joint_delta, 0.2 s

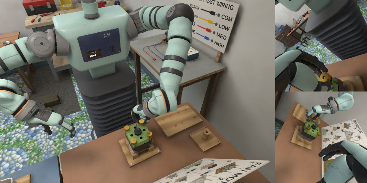R joints 41 85 -26 121 121 -71 3, 423 -254 212, 0 0 -100, 51 86 0, 65, tips 12 1 104, 20 78 105, 5 79 105. L joints 116 28 -128 78 -28 75 36, 442 31 124, 0 0 -100, 85 53 0, 18, tips 14 -23 105, 20 -54 105, 5 -54 105. Torso joints 246. Base. Camera 833 -146 664, -69 30 -66, 43 90 -5

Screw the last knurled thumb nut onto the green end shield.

R500500500501499500501501t500500500i500501500m500500500 L513565492600608305687506t500504500i500496500m500496500 B500500500
